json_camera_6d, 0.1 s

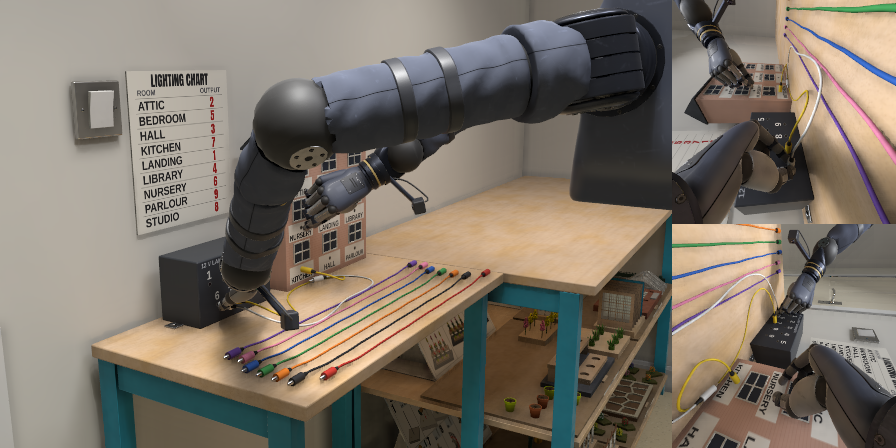R -46 0 1392, -64 53 55, -55 18 -81, 2, tips 15 34 125, 16 60 125, 6 43 74, -10 40 66, -22 39 60. L -181 129 1211, -59 52 61, -47 39 -79, 0, tips 16 -37 124, 16 -56 125, 7 -45 63, -10 -43 56, -22 -42 51. Base. Camera 1199, -1 -98 -21
{"right": {"position": [-0.046, 0.000, 1.392], "rotation": [0.532, 0.829, -0.174, -0.551, 0.182, -0.814], "gripper": 0.002, "thumb": [0.015, 0.034, 0.125], "index": [0.016, 0.060, 0.125], "middle": [0.006, 0.043, 0.074], "ring": [-0.010, 0.040, 0.066], "little": [-0.022, 0.039, 0.060]}, "left": {"position": [-0.181, 0.129, 1.211], "rotation": [0.651, 0.759, -0.018, -0.474, 0.387, -0.791], "gripper": 0.000, "thumb": [0.016, -0.037, 0.124], "index": [0.016, -0.056, 0.125], "middle": [0.007, -0.045, 0.063], "ring": [-0.010, -0.043, 0.056], "little": [-0.022, -0.042, 0.051]}, "base": [0.000, 0.000, 0.000]}

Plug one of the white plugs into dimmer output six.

{"right": {"position": [-0.046, 0.001, 1.393], "rotation": [0.532, 0.828, -0.175, -0.551, 0.182, -0.814], "gripper": 0.002, "thumb": [0.015, 0.034, 0.124], "index": [0.015, 0.060, 0.125], "middle": [0.006, 0.043, 0.074], "ring": [-0.010, 0.040, 0.066], "little": [-0.021, 0.039, 0.060]}, "left": {"position": [-0.184, 0.129, 1.212], "rotation": [0.650, 0.759, -0.016, -0.473, 0.388, -0.791], "gripper": 0.000, "thumb": [0.017, -0.053, 0.119], "index": [0.019, -0.040, 0.118], "middle": [0.007, -0.045, 0.063], "ring": [-0.010, -0.043, 0.057], "little": [-0.022, -0.041, 0.052]}, "base": [0.000, 0.000, 0.000]}
